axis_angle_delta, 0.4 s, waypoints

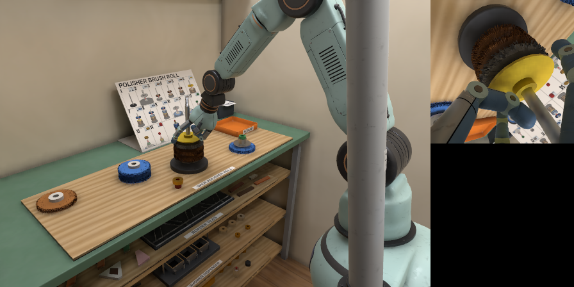R 531 -19 116, 45 -1 -89, 89 -2 45, 98, tips 0 26 96, 62 36 150, -64 37 149. Base. Camera -182 671 535, 61 -68 -40, -75 -67 0

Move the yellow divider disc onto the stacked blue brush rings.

gripper: 7.2; thumb: 0.0 0.0 0.0; index: -1.6 -0.9 0.3; middle: 1.6 -0.9 0.3
base: 0.0 0.0 0.0
